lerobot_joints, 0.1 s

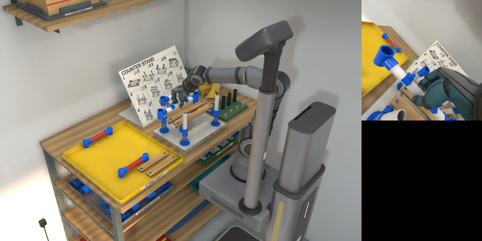R joints -32 -20 -21 123 -25 40 27, 431 31 212, 3 -1 -100, 100 -6 3, 14, tips 13 25 104, 18 51 105, 4 52 105. Torso joints 460. Base. Camera -541 1062 1097, 56 -60 -57, -73 -68 0
{"j1.pos": -32.2, "j2.pos": -19.9, "j3.pos": -21.5, "j4.pos": 122.5, "j5.pos": -25.0, "j6.pos": 40.2, "j7.pos": 27.1, "grip.pos": 17, "thumb_x.pos": 12.6, "thumb_y.pos": 25.3, "thumb_z.pos": 104.3, "index_x.pos": 18.1, "index_y.pos": 51.4, "index_z.pos": 105.0, "middle_x.pos": 3.7, "middle_y.pos": 52.3, "middle_z.pos": 105.4, "t1.pos": 459.9, "forward.pos": 0.0, "left.pos": 0.0, "turn_left.pos": 0.0}

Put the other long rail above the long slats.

{"j1.pos": -31.4, "j2.pos": -30.9, "j3.pos": -28.8, "j4.pos": 124.6, "j5.pos": -25.4, "j6.pos": 45.9, "j7.pos": 15.6, "grip.pos": 1, "thumb_x.pos": 15.6, "thumb_y.pos": 41.3, "thumb_z.pos": 99.3, "index_x.pos": 17.3, "index_y.pos": 41.0, "index_z.pos": 101.2, "middle_x.pos": 3.7, "middle_y.pos": 46.5, "middle_z.pos": 103.4, "t1.pos": 459.9, "forward.pos": 0.0, "left.pos": -0.1, "turn_left.pos": 0.0}
